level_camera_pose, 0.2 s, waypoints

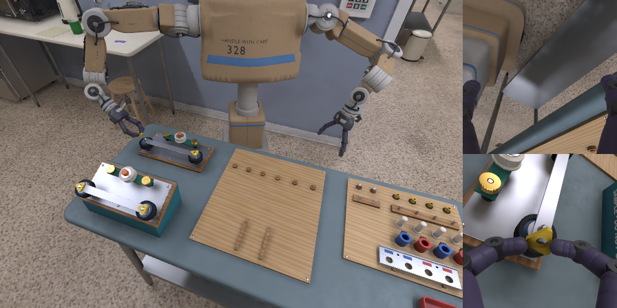R -376 687 790, 70 62 -35, -10 -40 -91, 21, tips 0 -20 130, 0 17 131. L 431 737 801, -24 97 -9, 37 0 -93, 126, tips 0 75 146, 0 -74 147. Base. Camera 1653, 0 71 70, 100 0 0
R406672448570562465490460409021t500500500i500500500 L608684450476597491537500407126t500500500i500500500 B500500500

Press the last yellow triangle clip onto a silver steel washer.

R406671447570564468495460409006t500502499i500497498
